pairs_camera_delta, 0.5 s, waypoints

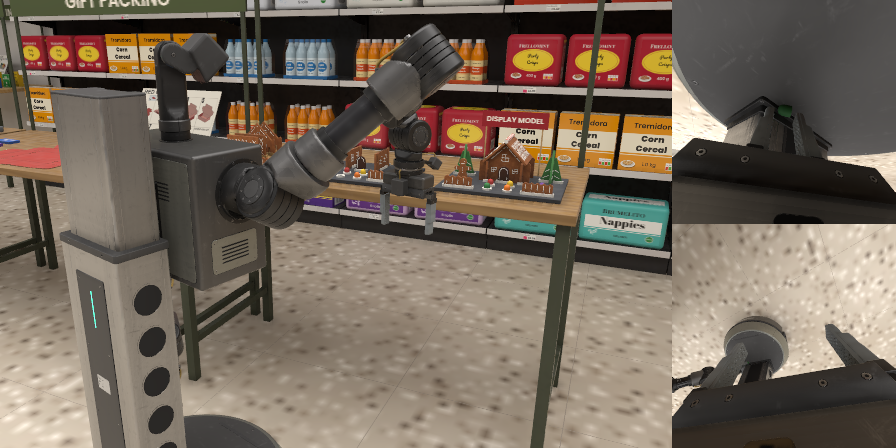R 164 0 1365, 0 95 31, 76 20 -61, 110. L -455 573 1476, -3 98 -19, 100 1 -7, 28. Base. Camera 1285, 0 -95 -31

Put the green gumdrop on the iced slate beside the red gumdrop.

L: position x=+1 y=+1 z=-3 rotation rx=+1.0 ry=+9.2 rz=+2.8 grip=+1 | base forward=+0 left=+0 turn_left=+0.0
